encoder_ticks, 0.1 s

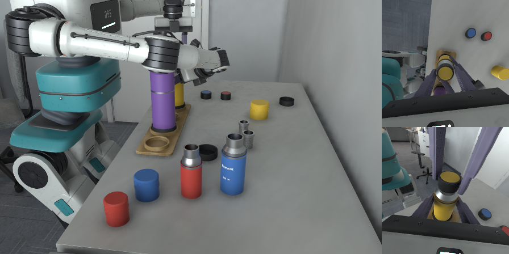R joints 82 -5 -103 63 -28 66 86, 297 214 111, -67 55 -50, 63 78 0, 68. L joints 85 58 -66 137 103 -106 -171, 298 213 185, 0 0 -100, 95 32 0, 59. Torso joints 303. Base. Camera 552 -970 501, -15 89 -43, 99 16 0
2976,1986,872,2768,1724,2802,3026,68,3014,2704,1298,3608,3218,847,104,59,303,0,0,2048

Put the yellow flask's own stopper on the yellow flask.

2977,1985,872,2768,1724,2802,3027,58,3013,2704,1298,3610,3217,848,110,67,303,0,0,2048
